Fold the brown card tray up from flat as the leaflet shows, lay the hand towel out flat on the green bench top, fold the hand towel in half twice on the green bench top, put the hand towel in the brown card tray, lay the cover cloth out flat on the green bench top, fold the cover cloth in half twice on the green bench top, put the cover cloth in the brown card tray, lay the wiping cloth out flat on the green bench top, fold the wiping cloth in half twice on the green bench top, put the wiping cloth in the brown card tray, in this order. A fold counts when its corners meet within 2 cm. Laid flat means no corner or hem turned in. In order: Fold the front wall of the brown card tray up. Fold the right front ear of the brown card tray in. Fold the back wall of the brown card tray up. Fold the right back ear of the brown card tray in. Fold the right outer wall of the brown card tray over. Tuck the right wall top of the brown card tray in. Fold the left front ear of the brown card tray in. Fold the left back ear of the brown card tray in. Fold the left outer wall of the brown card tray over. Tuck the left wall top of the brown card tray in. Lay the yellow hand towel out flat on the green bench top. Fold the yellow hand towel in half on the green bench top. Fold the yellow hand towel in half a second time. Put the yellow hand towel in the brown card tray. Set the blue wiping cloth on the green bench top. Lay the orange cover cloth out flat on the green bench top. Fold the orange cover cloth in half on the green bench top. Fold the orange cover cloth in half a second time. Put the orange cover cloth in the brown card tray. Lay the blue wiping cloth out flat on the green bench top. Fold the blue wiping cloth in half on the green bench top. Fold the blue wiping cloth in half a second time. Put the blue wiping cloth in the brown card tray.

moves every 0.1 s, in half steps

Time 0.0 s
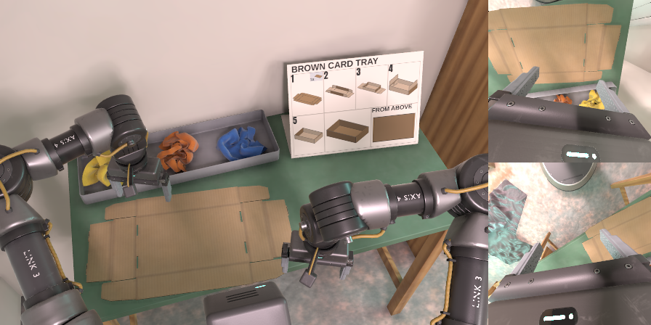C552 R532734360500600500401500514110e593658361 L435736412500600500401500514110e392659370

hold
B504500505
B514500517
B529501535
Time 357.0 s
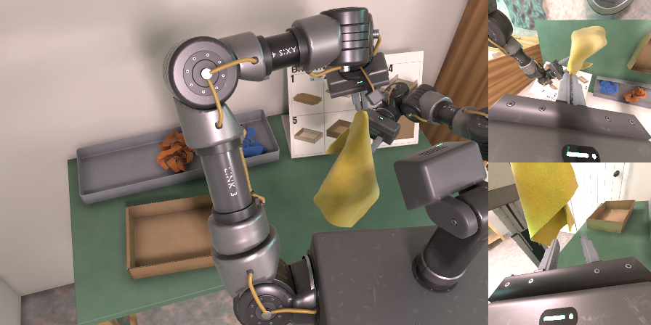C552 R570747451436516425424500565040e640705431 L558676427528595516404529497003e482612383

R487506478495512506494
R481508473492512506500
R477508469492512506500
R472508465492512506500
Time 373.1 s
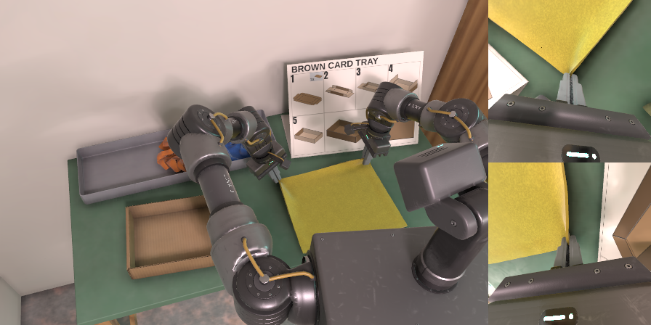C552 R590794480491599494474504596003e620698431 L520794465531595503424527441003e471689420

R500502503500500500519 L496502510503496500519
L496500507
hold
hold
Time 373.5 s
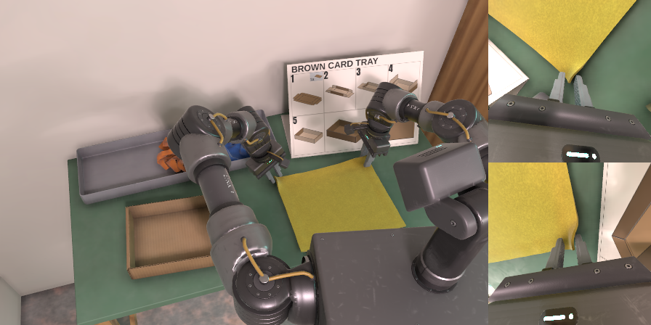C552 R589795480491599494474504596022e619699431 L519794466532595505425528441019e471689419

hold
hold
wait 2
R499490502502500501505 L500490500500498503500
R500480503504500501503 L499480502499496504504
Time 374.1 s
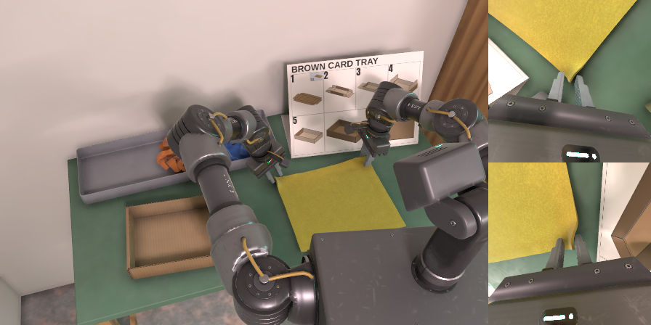C552 R589794481491599494474503596022e619698431 L519793466531595505425527440022e471689419

R502470504504502501500 L499472502498496506500
R500470503504500501500 L497472497495496506504
R499470502 L498472499495494506500
R499472502502500501503 L498476499496490505500
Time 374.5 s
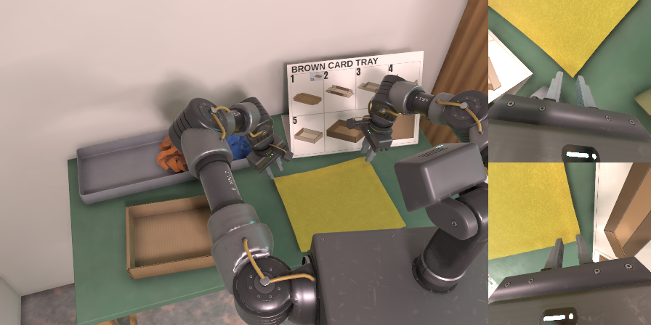C552 R589788481490599497474500597025e623693432 L519788466527596503426523436027e472684420

R500474497 L501476498496488505500
R503474497500500500505 L501474496495486506503
R504472493500500500500 L504472490495482506500
R502472489 L505472485493478508500
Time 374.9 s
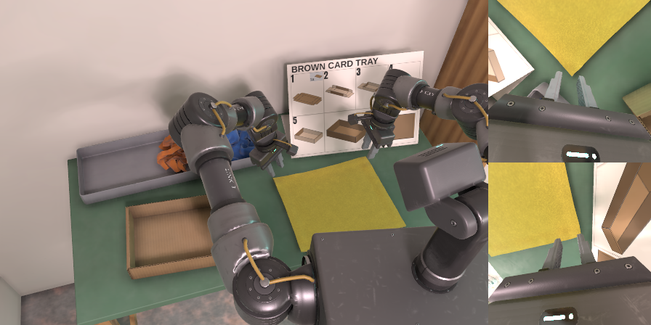C552 R590782480490599497474500597030e626688432 L519783465523597503433518428030e473680420

R505472485 L503470481493474508500
R506474481 L507472477493470505503e500474497
R508474478 L508474473493466505500
R510476474500500500503 L510476467493464505500
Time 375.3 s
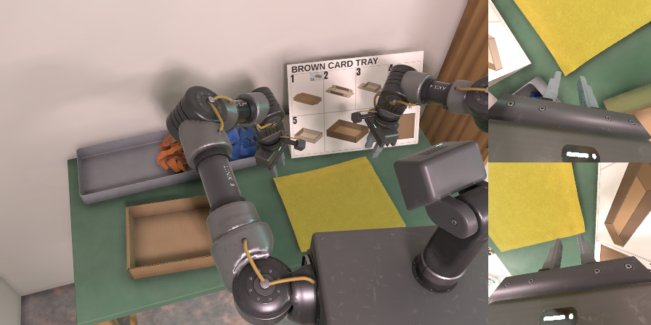C552 R591777477490599497474500597030e632683432 L520777460518598503450512414033e473675419

R511480469 L513480464493462505500
R512482468500500500504 L513482464493460505500
R512486468 L514486462493460502500
R512490468 L513490461494462500504
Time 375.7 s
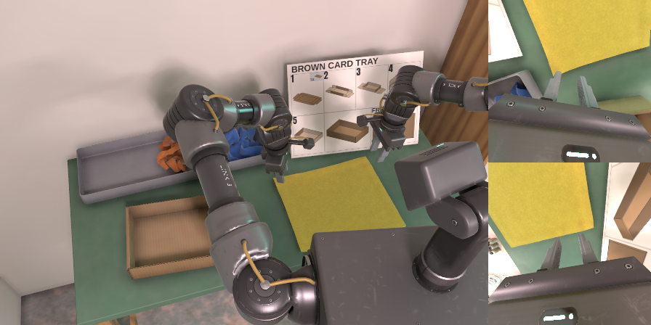C552 R593774470490599498474500597034e640679432 L523774452515599503476507403033e471673418

R512492471 L510494464496466502500
R511494472 L509496468496468502500
R510496474 L512496471497472500497
R508496475 L511496472496474499500
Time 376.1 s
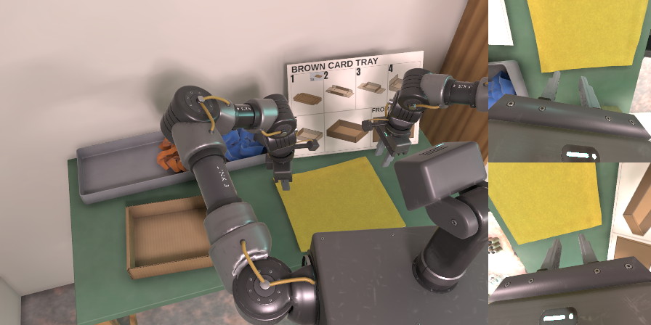C552 R595773465490599498474500597034e646677431 L525773446514599504497505400034e469673417

R507498480 L510498477497476500500
R506498481 L510500479497480500500
R503500487 L506500487498488499500
hold
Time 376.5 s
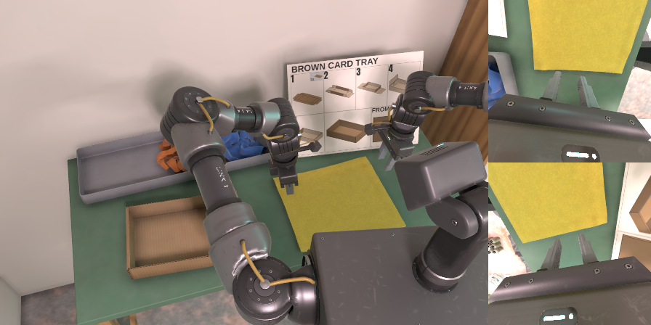C552 R597772462490599498474500597034e649676431 L527773443514599504509503400034e469673417

hold
hold
hold
R507502480500500500504 L507502480499496502504
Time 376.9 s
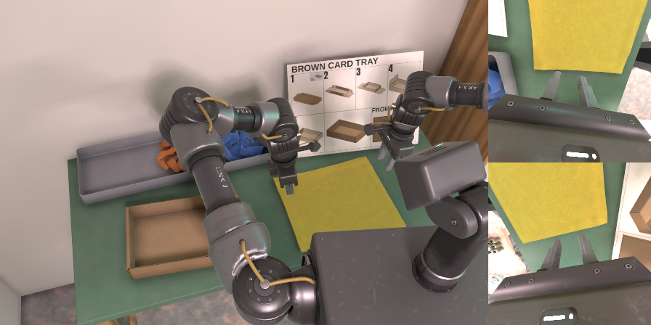C552 R596773461490599497474500597034e649676431 L527773443514599504509503400034e468673417

R512504455 L514504456497490503500
R519510432500500497500 L522510432498484506500
R526516419501500496500 L526516419498482506500e526504510
R532528406502500494500 L527526405498484509500
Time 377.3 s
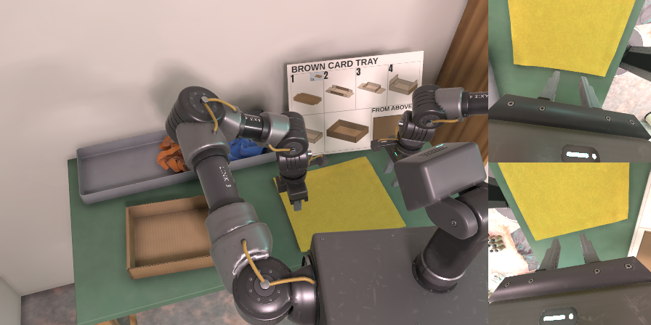C552 R601775447492600498474500597038e656677430 L531775429510599504520502402038e471674418

R533536401504500493500 L526536400498488511500
R526546409507500492500 L526544409501490511500
R519554421508500494503 L521552421504494511503
R513550442510500495500 L516548439504496511500
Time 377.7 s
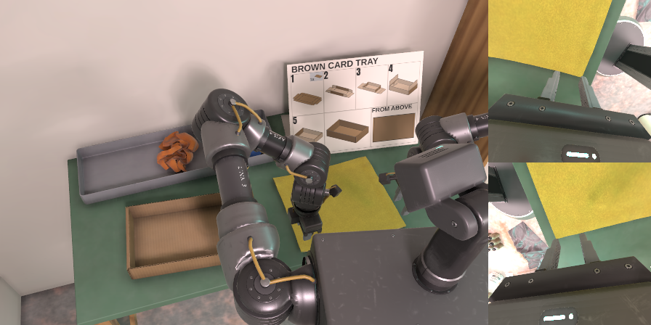C552 R606785430497600504474496597040e660683429 L536784411502600505525505403040e484681423

R510542458508500497500 L510540455505498510500
R505524476505500497495 L506522478503500505495
hold
hold
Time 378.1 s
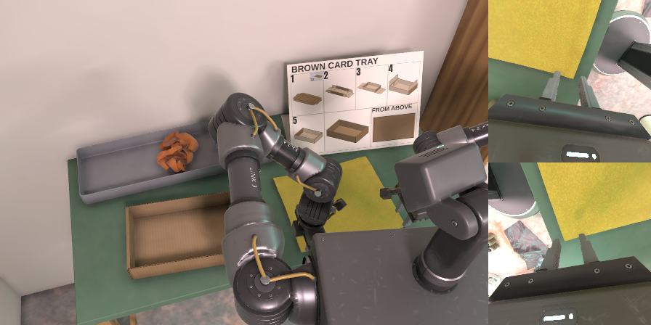C552 R607789426498600507474493596036e659687430 L537789407498600507526507404036e493686425

L498500499
hold
L500500500
hold
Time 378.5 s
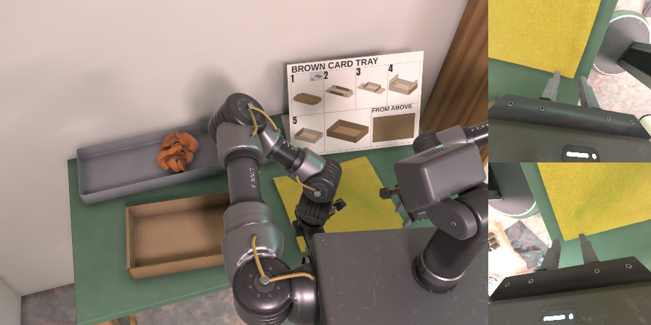C552 R607789426498600507474493596036e658687430 L537789407498600507526507404036e493686425

hold
hold
R500510500 L500512500
R500522500 L499524502
R500530500 L499530502
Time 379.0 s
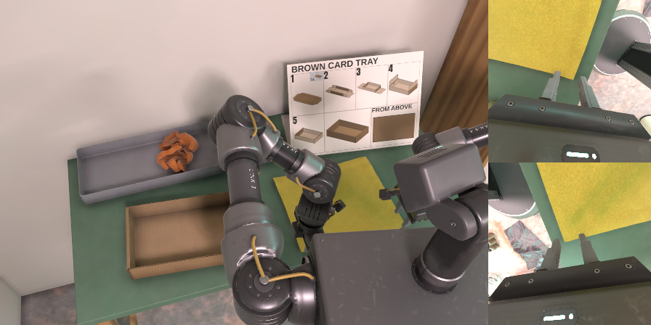C552 R607791426499600507474493596036e658689430 L537791407498600507526507404036e493688425

R499528502 L500528503
R500528500497500500500 L502528501
R500526500 L500526500497500500500
R502516501 L499516502
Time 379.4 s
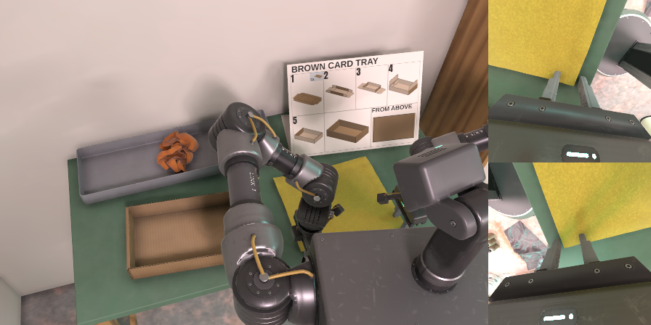C552 R607797426499600505474494596036e658694430 L537797407498600506526506404036e492693425

R500506500500500500495 L497506500500500500496
R500504503 L497502503
R499504504503500500490 L498504506502500501491
R498504506
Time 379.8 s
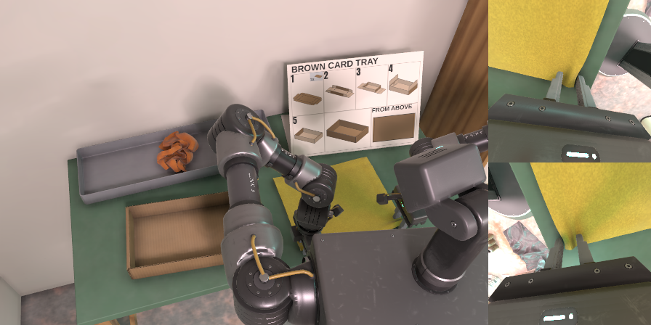C552 R606797426498600506474493596026e658694430 L536797408498600507526507404027e492694425

R498504506502500501495 L499502504503500500494e506496500
R496504507502500501500 L499502507503500500500
R496504507503500500495 L498504509503500500495
R498504509 L498504509
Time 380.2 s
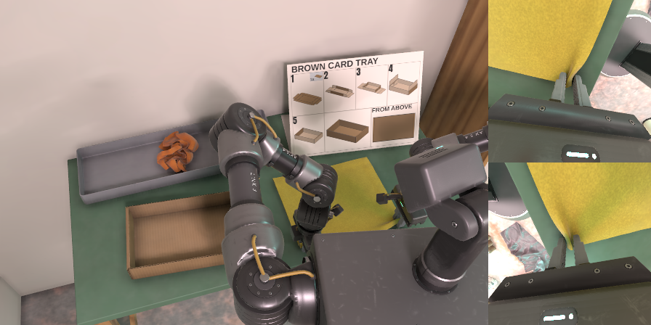C552 R606797428498600509474491596015e658694430 L536797409498600509526509404015e493693425

R498504509500500500495 L498502509500500500495
R498504509 L498502509
R498504509500500500495 L499502507500500500495
R498504509500500500495 L498502506500500500495
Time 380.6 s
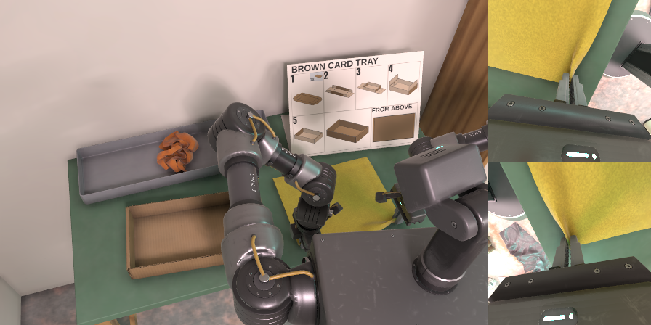C552 R605797429498600509474491596005e658694430 L536797410498600509525509404005e492692425

R499504507 L498502506
L498502506
hold
R500504503500500500490 L499502502500500500490
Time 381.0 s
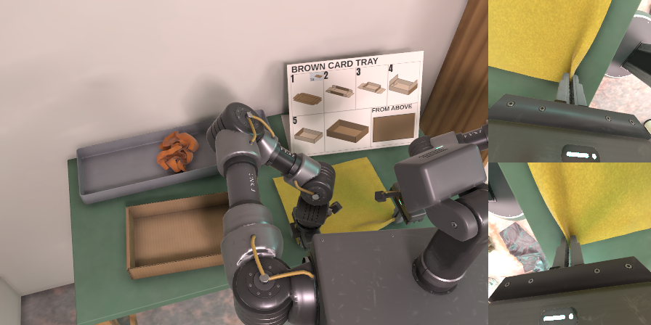C552 R605797429498600509474491596005e657694430 L536797411498600509525509404005e491692425

hold
hold
hold
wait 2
R500494506498502499500 L499492504497500500500
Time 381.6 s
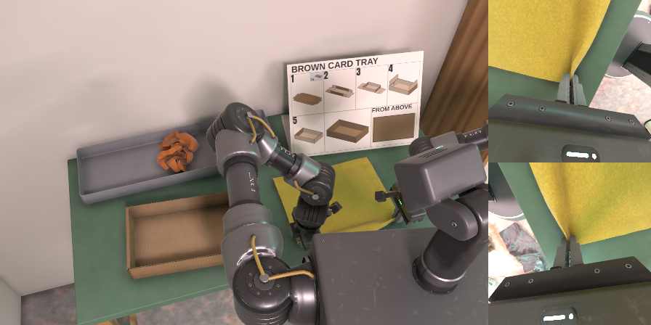C552 R605797429498600509474491596004e658694430 L536797411498600509525510404004e491692425

R498484509 L498484506
R497476513496500499500e493474502 L496474510497498500500
R495472512 L496470510496500499500
R494466516496500499500 L497466513496500499500
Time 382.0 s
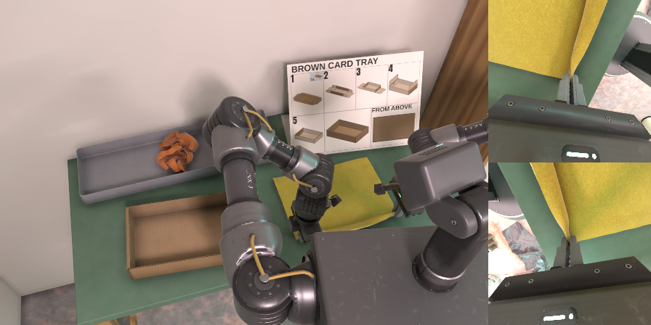C552 R605792432498600507474493596004e657690430 L535792413498600507526507404004e490688424

R493462518496500499500 L496466517496500499500
R490458523494500498500 L492460525494500498500
R488456532494500498500 L489456531494500498500
R486458541494500498500 L486456541493500499500
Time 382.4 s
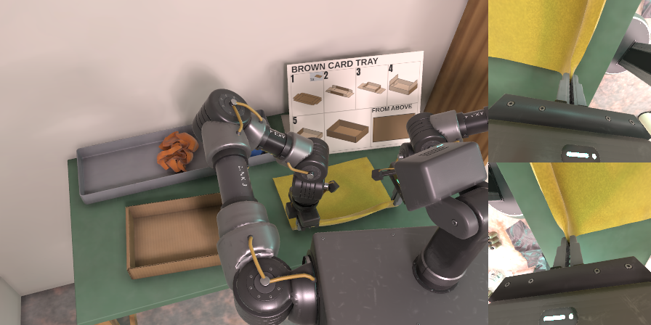C552 R603784437500600503474497597004e655683430 L533784418499600504526504403004e484681423

R485460548493500499500 L485460548493500499500
R483464556493500499500 L483466556491500498500
R480472565493500499500 L482472561491500498500
R478480568494500498500 L479480569e487480494
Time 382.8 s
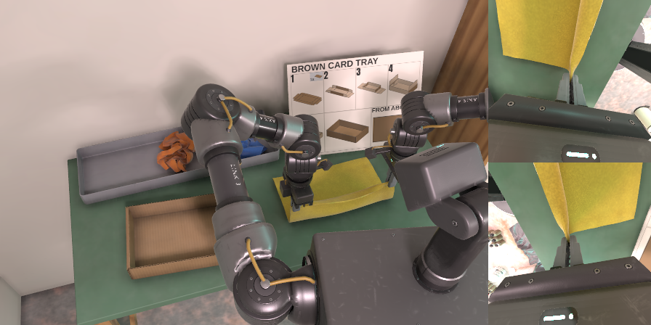C552 R599777449500600498474502597004e650679431 L530777430500600498526498403004e479675421

R478486568 L478490574496500499500
R479498567498500499500 L478502571
R482508564 L478510565
R481516558 L483514556
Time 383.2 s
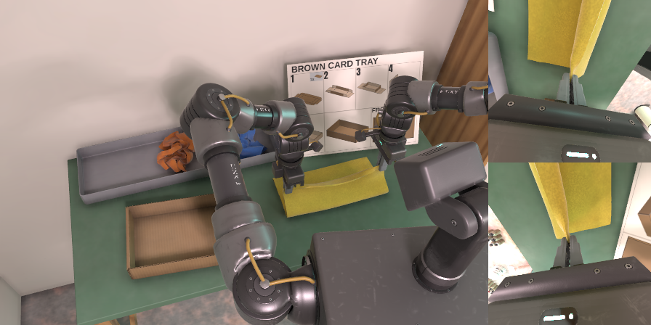C552 R595777463501600496474504597004e640679432 L525777444501600497526497403004e479675421

R482520551 L485518548
R486524541 L487522539
R488524535 L488524535
R490526526 L490526526
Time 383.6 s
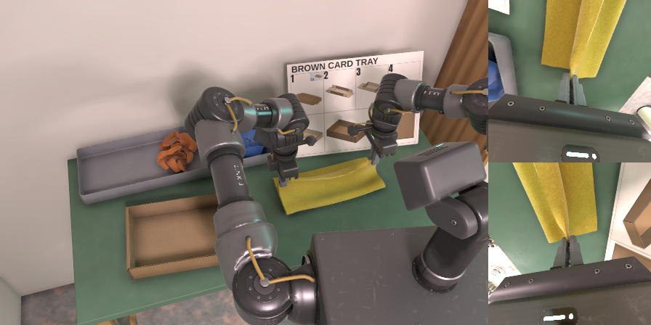C552 R592782471501600497474504597004e630684432 L523782452501600497526497403004e481678422

R492526522 L492526522
R494526519 L493524518
R495522515 L495522515
R498514509 L498514509
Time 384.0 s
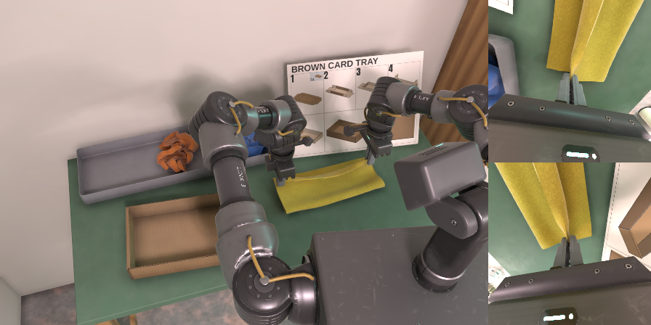C552 R591787474501600497474503597004e625689432 L521787455501600497526497403004e483682423

hold
hold
hold
hold
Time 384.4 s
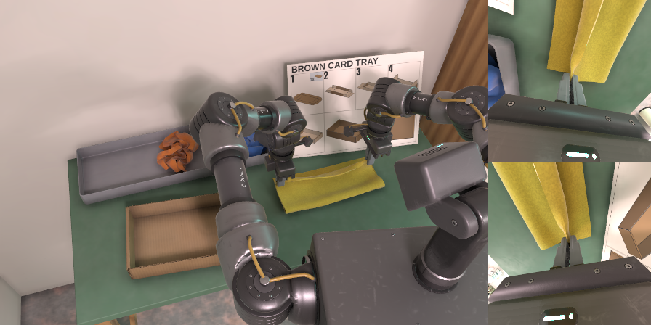C552 R591787475501600497474503597004e624690432 L521787456501600497526497403004e483683423

R499504502 L500502503
R499510504 L499508507
R498514509 L498514509
R496516510 L496518510
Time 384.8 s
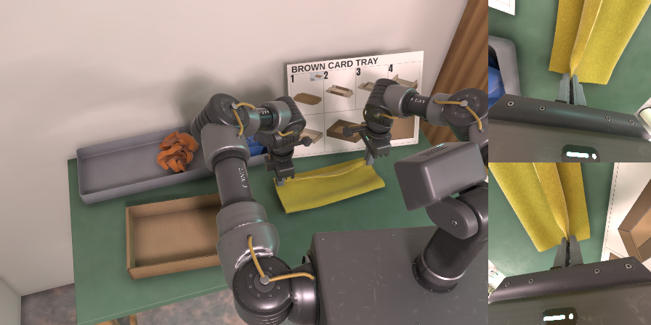C552 R590789476501600497474503597004e622691432 L521789457501600497526497403004e484684423

R495518512 L497520513
R495520512 L497518513
R495516509 L498516511e504522501
R498512506500500500524 L499512507500500500524
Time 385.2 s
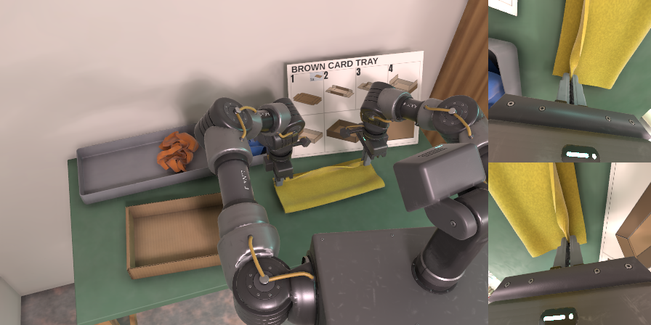C552 R589793478501600497474503597004e618696431 L521793460501600497526497403004e485688424

hold
L499498502
hold
hold
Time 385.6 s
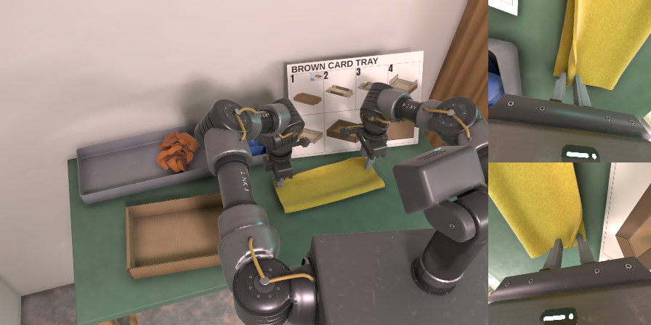C552 R589793478501600497474503597028e618697431 L520793460501600497526497403022e485689424

hold
hold
hold
R500500500
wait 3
R500494503500500500504 L500494503500500500504
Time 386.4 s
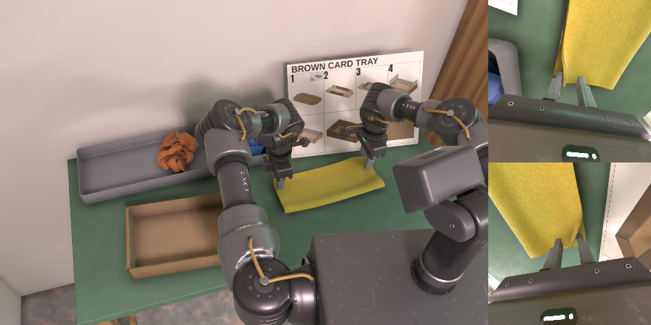C552 R589793478501600497474503597028e617697431 L520793460501600497526497403028e485689424

R499488504 L498486506
R499478507 L496476510
R499472507 L495470509
R499466507503500503500 L496466507500500497500
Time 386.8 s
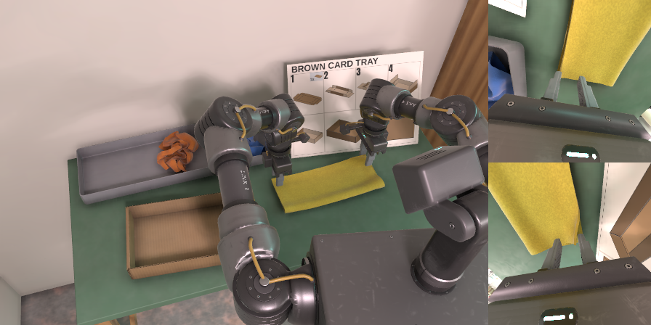C552 R589789480501600497474503597032e617695431 L520789461501600497526497403032e485686424

R500468506503500505500 L496466505501500496500
R502472504503500505503 L499474502501500496503
R503480503502500504500 L500480500501500496500
R500488500502500504500 L500490500
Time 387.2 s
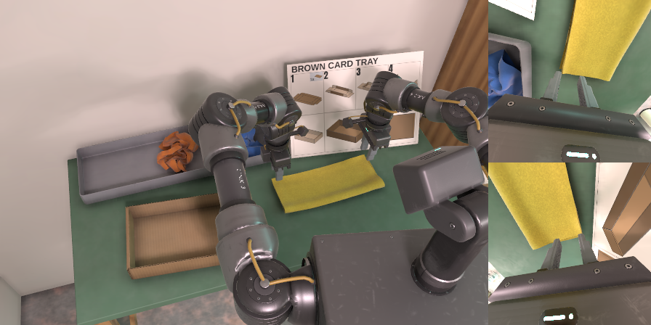C552 R589784480498600499474501597035e621690432 L519783462504600498526497403035e482683423

R502496501500500503495 L498496499501500498495
R500500500500500500500
hold
hold
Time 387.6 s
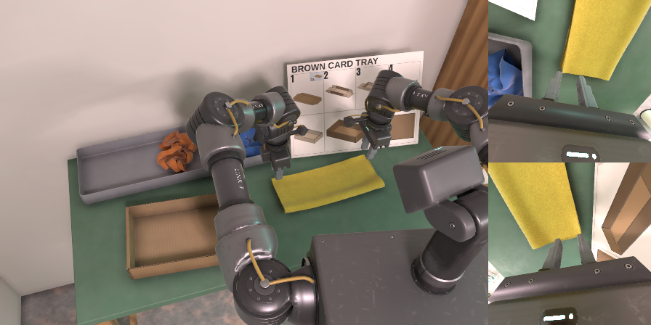C552 R589783480497600499474500597030e622690432 L519783462504600498525497403030e481682422

hold
hold
R501498498500506500500 L494494495501500496500
R501496498499512502505 L487486491504500490504
R501496496499516502500 L478478486505498485500
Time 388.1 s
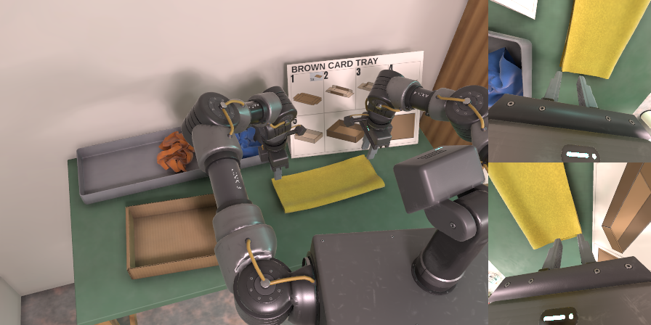C552 R590783480497600499478500598030e623689432 L518782461507600499525497403030e477682421

R498496496499516502503 L475474481506498481500
R501498496500518500500 L467468477508500475500
R503498497500520500500 L461464474508500473500
R502498494499522502500 L458460472509500468500e391490437
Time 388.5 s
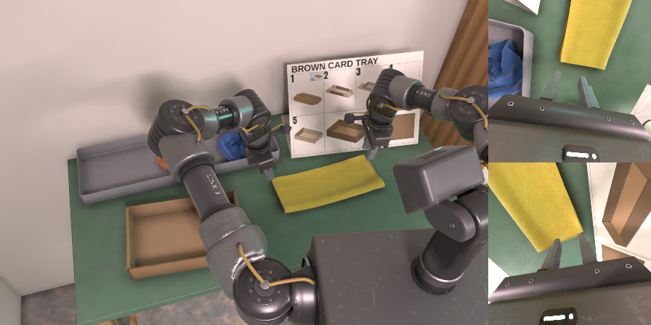C552 R590783480496600499490500600033e625690432 L512776457522597504526499403034e458679413

R500498494499524502503 L457460470510500467500
R500498494499526502500 L455458469510500467504
R501502493497528500505 L457464470509500471500
R502498494497532500500 L463466478508500475500
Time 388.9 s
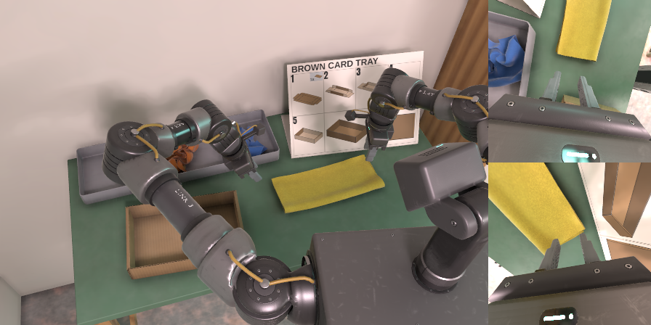C552 R590782479495600499508502600038e626690432 L503768451543590511526500403038e438679398

R502498494499534502500 L469472484506500478500
R504498493499536502500 L476478485504500483500
R504498493496538502503 L482484487505500485500
R502500491496540502500 L489490491
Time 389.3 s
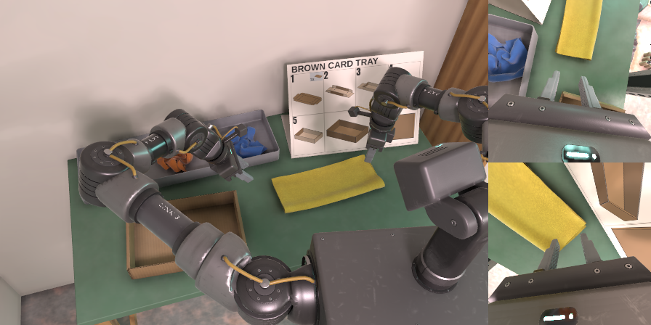C552 R590782477494600498533504594041e629691432 L497763448554583515526501403038e429681387

R504500493497542500500 L494496498501500496503
R504504493497542500500
R502504494496540502503
R501506493496540502500 L501500498499500502495
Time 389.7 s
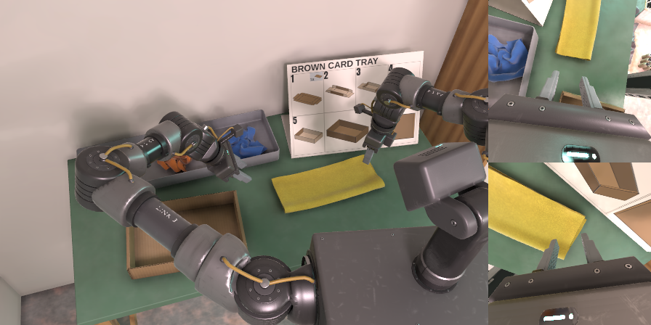C552 R591783476493600498559506581044e632693433 L497762448556582515526501403041e428682386

R502506494497540500500
R501508493497538500500
R502508494497536500500 L500500500
R502508494497532500500
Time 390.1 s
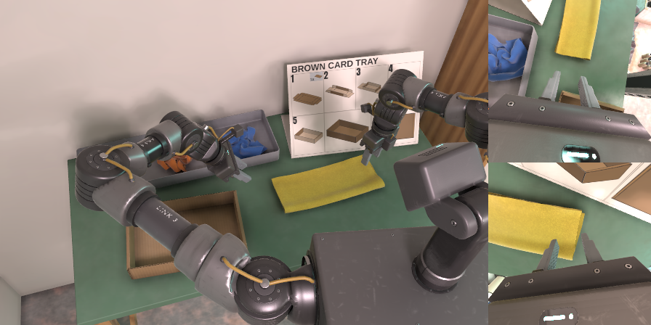C552 R591784475492600498578508562044e634696432 L497762447555582515526500403036e428681386

R502510494497530500503
R502510494497528500500
R501510496497526500500
R501506496497524500500e503496500
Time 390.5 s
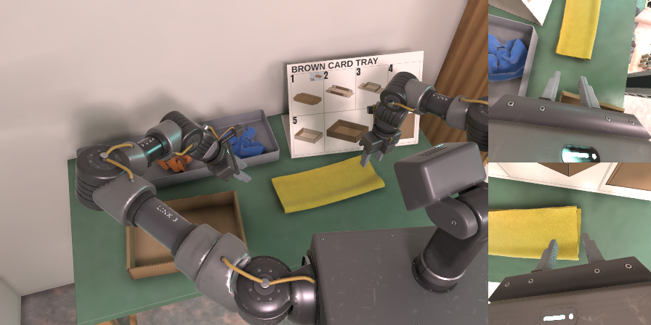C552 R591786474491600498589509545047e636698432 L497763447555582515526500403036e428681386

R501506496497520500500
R500504497499518502500
R500506497499516502500
R501506498498516499500
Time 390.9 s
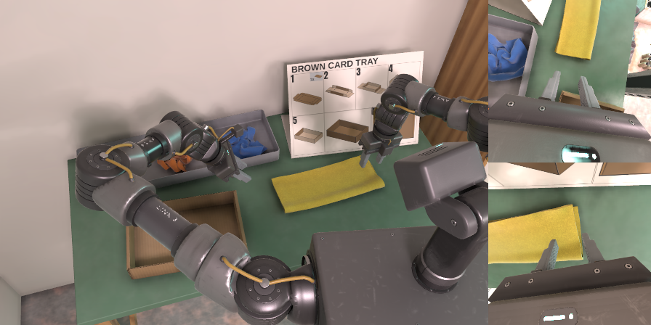C552 R591787473490600498594510533047e637698432 L497763447555582515526500403036e428681386

R503506497498514499504
R500504497
hold
R498500499500500500497
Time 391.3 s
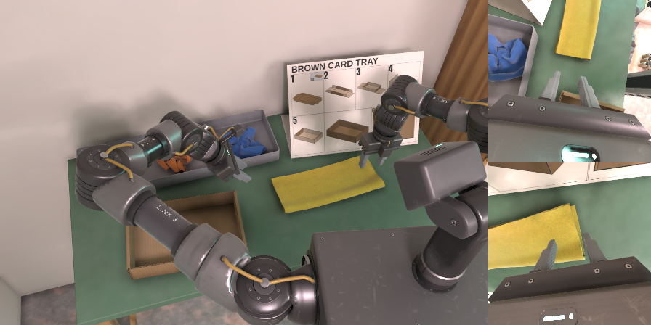C552 R592788473491600497596510526051e637699432 L497763447555582515526500403036e428681386

hold
hold
R500500500500500500507
hold
hold
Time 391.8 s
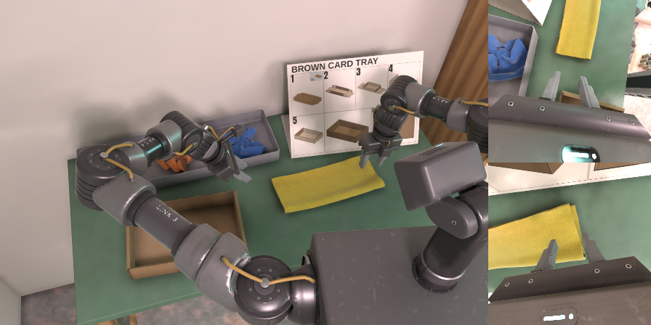C552 R591788473491600497596510526048e636699432 L497763447555582515526500403036e428681386

R500504500
R500512500
R500520500
R502526501
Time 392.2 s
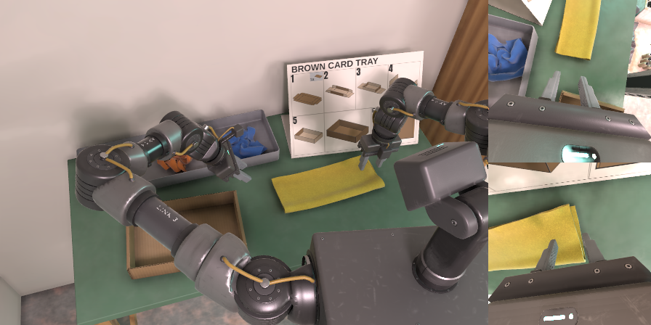C552 R591791473491600497596510526048e636701432 L497763447555582515526500403036e428681386

R502528501
R502528501
R500522500
R500516500
